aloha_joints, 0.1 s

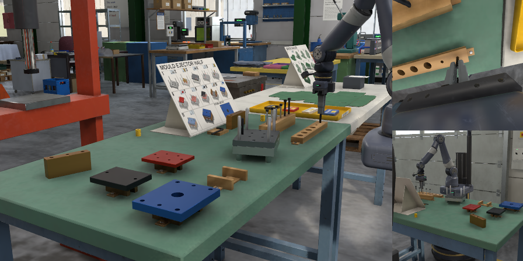R joints 27 28 107 0 45 -26, 382 -162 922, 0 0 -100, -1 -100 0, 7. Torso joints 513. Base. Camera -66 1542 1252, 50 -83 -23, -86 -51 -1
[0.468, 0.485, 1.871, 0.002, 0.784, -0.462, 0.06, 0.513, 0.000, 0.000, 0.000]

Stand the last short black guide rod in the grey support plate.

[0.467, 0.470, 1.865, 0.002, 0.805, -0.461, 0.00, 0.513, 0.000, 0.000, 0.000]
